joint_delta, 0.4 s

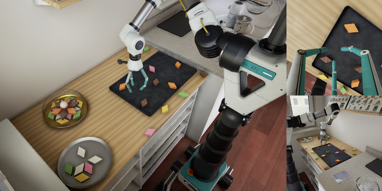R joints 53 128 -93 123 -85 46 -15, 155 -518 83, 8 4 -100, -99 -11 -8, 56, tips 0 -34 200, 30 17 200, -30 17 199. Torso joints 443. Base. Camera 699 83 915, -48 -47 -74, -70 71 0

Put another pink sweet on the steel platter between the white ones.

R518625380470556467394501t500500500i500500500m500500500 T498 B500500500
